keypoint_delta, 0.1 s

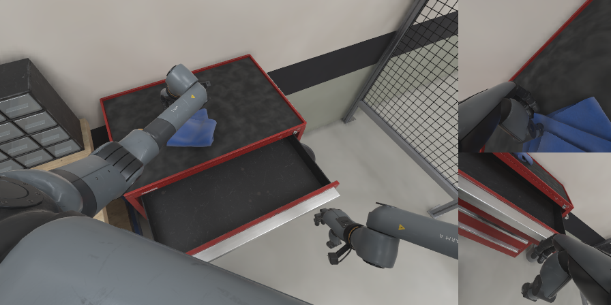R 298 762 188, 4 100 -8, -19 9 98, 51, tips 17 13 123, 27 81 125, 6 81 125, -16 82 121. L -197 681 613, -8 98 -19, 53 -12 -84, 21, tips 17 -27 123, 25 -65 124, 6 -65 124, -14 -64 121. Camera 1663, 0 84 54, 100 0 0

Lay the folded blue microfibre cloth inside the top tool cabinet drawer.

R500500500499500504501499496t500500500i500500500m500501500r500500500 L505499491490505517497499507t500497500i500504500m500505500r500505500
